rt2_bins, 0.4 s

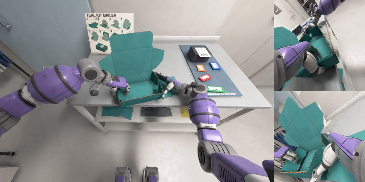R 511 -110 869, -18 95 -26, 98 19 0, 96, tips 15 -37 106, 27 144 96, 4 153 102, -17 145 97. L 457 90 871, 5 7 -100, -32 95 5, 32, tips 14 -23 124, 23 -69 125, 7 -70 125, -10 -41 61. Base. Head 0 54. Camera 150 0 1326, 58 0 -81, 0 -100 0

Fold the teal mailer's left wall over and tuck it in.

0 130 128 128 128 128 131 0 128 128 128 128 128 128 128 128 128 128 128 128 128 128 128 128 128 128 216 128 126 128 128 129 128 128 129 128 128 127 126 128 128 128 128 128
